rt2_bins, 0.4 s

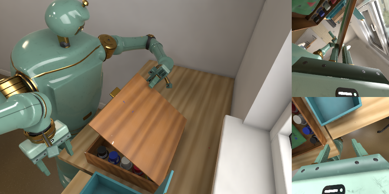R 400 -300 177, 5 0 -100, -6 -100 0, 70. L 459 136 215, 13 -99 0, 62 8 78, 14. Base. Camera 778 -419 672, -40 67 -63, 85 53 1

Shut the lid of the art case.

0 128 128 128 128 128 128 93 113 126 104 132 97 127 224 128 128 128
